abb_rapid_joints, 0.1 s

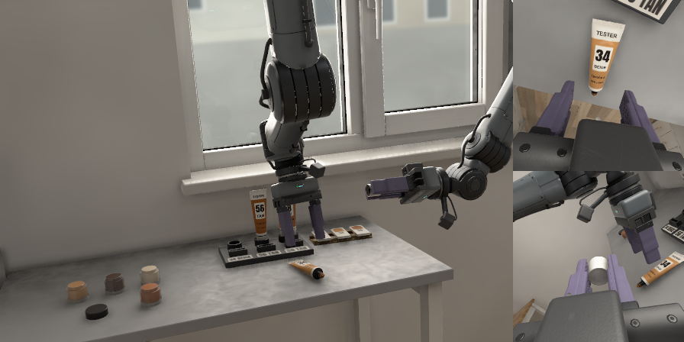R joints -17 37 -61 79 2 54 34, 137 -58 935, 40 92 4, 79 -32 -53, 24. L joints -8 -1 -28 80 -17 -90 33, 239 51 839, -29 6 -96, -22 -98 0, 60. Torso joints 666. Base. Camera -583 739 1211, 80 -56 -20, -59 -81 -8
T_ROB_R: MoveAbsJ [-17.2,37.1,-61.1,78.7,1.7,54.0,34.2], vmax, fine, tool0;
T_ROB_R: g_MoveTo 24.3;
T_ROB_L: MoveAbsJ [-7.9,-1.2,-28.3,79.6,-17.0,-89.7,32.9], vmax, fine, tool0;
T_ROB_L: g_MoveTo 60.4;
Set_torso [665.9];
Set_base [0.0,0.0,0.0];

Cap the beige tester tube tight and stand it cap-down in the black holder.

T_ROB_R: MoveAbsJ [-14.8,34.3,-62.9,72.9,3.5,65.0,28.8], vmax, fine, tool0;
T_ROB_R: g_MoveTo 0.0;
T_ROB_L: MoveAbsJ [-5.8,-4.3,-25.5,73.3,-17.2,-93.4,31.4], vmax, fine, tool0;
Set_base [0.0,0.2,0.0];
